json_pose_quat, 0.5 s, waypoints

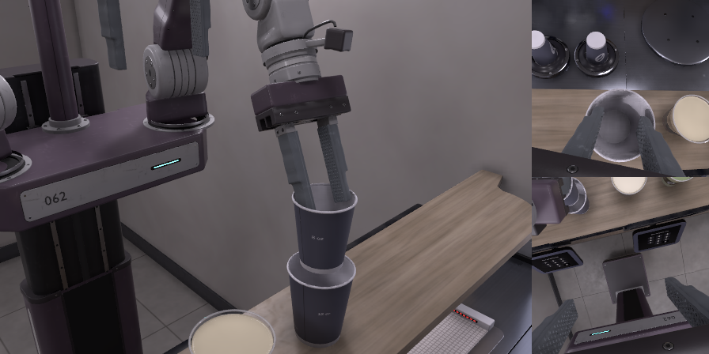R 344 -13 373, 0 0 -100, 0 -100 0, 110. L 546 76 213, 46 -11 -88, -22 -97 1, 43. Camera 891 -345 487, -66 62 -42, 68 73 0
{"right": {"position": [0.344, -0.013, 0.373], "rotation": [0.001, 1.000, 0.000, -0.001], "gripper": 0.110}, "left": {"position": [0.546, 0.076, 0.213], "rotation": [0.032, 0.964, -0.107, 0.242], "gripper": 0.043}}

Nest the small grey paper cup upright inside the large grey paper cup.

{"left": {"position": [0.546, 0.077, 0.147], "gripper": 0.045}}
